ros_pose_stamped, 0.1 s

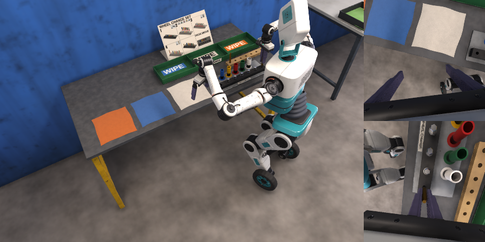R 312 -201 910, 0 0 -100, 93 -38 0, 13. L 414 410 1019, 21 0 -98, 0 -100 0, 128. Base. Camera -424 1416 2264, 47 -46 -76, -76 -64 -8
right_pose: {position: {x: 0.3117, y: -0.2010, z: 0.9104}, orientation: {x: -0.830, y: -0.558, z: -0.003, w: 0.001}}
right_gripper: {position: 0.0132}
left_pose: {position: {x: 0.4142, y: 0.4096, z: 1.0190}, orientation: {x: 0.995, y: 0.001, z: 0.104, w: 0.001}}
left_gripper: {position: 0.1280}
base: {forward: 0.0000, left: 0.0000, turn_left: 0.000}

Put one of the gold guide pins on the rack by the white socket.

right_pose: {position: {x: 0.3117, y: -0.2009, z: 0.9064}, orientation: {x: -0.830, y: -0.558, z: -0.001, w: -0.003}}
right_gripper: {position: 0.0000}
left_pose: {position: {x: 0.4143, y: 0.4097, z: 1.0189}, orientation: {x: 0.995, y: 0.001, z: 0.104, w: 0.001}}
